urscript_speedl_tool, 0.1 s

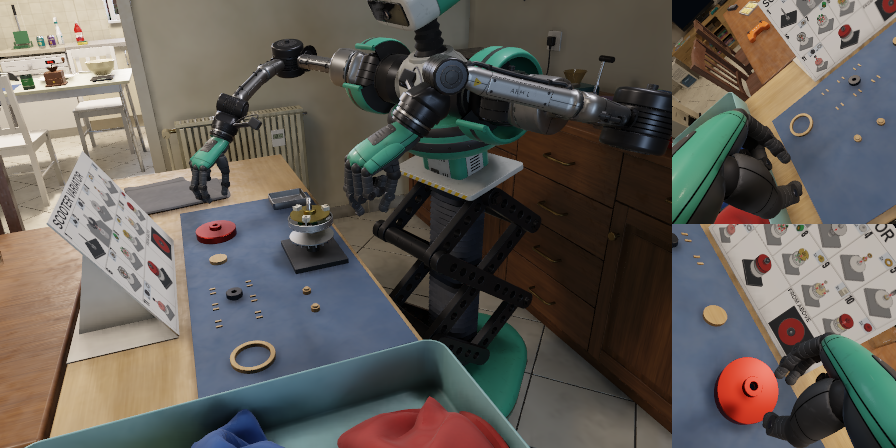R -331 458 1190, 0 100 0, -65 0 -76, 38, tips 15 20 125, 23 73 125, 6 74 125, -10 40 66, -21 40 59. L 35 318 735, -1 100 6, 98 0 20, 12, tips 15 -28 124, 15 -65 126, 6 -44 74, -10 -40 66, -21 -39 60. Base. Camera 572, -3 43 90, 100 6 0

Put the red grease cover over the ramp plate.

speedl(in_tool([0.017, 0.050, 0.106, 0.00, 0.00, 0.00]), a=5) # right
rq_move(148) # right
set_thumb([0.000, 0.000, 0.000]) # right
set_index([0.000, 0.000, 0.000]) # right
set_middle([0.000, 0.000, 0.000]) # right
set_ring([0.000, 0.000, 0.000]) # right
set_little([0.000, 0.000, 0.000]) # right
speedl(in_tool([-0.030, 0.011, -0.009, 0.01, -0.04, -0.05]), a=5) # left
rq_move(225) # left
set_thumb([0.000, 0.000, 0.000]) # left
set_index([0.000, 0.000, 0.000]) # left
set_middle([0.000, 0.000, 0.000]) # left
set_ring([0.000, 0.000, 0.000]) # left
set_little([0.000, 0.000, 0.000]) # left
set_base([0.000, 0.000, 0.00])
